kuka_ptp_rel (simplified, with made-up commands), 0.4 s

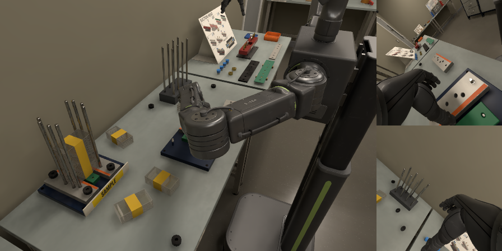R joints 6 122 18 116 109 -65 35, 435 -322 396, 0 0 -100, 100 0 0, 81, tips 13 -10 103, 18 89 104, 3 89 105, -11 90 102, -24 88 86. L joints 84 60 -101 123 99 -45 -40, 390 120 88, 5 -1 -100, 4 100 -1, 70, tips 13 2 104, 18 -80 105, 3 -80 105, -11 -81 103, -23 -81 89. Torso joints 753. Base. Camera 103 882 691, 33 -72 -61, -91 -42 1

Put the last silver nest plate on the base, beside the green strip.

R: PTP_REL {A1 0.09, A2 -0.26, A3 -0.40, A4 0.55, A5 -0.51, A6 0.32, A7 0.37}
L: PTP_REL {A1 0.25, A2 0.05, A3 -0.37, A4 0.08, A5 0.03, A6 0.19, A7 -0.04}
L: GRIP(69.7)
SET_torso({t1 2.9})
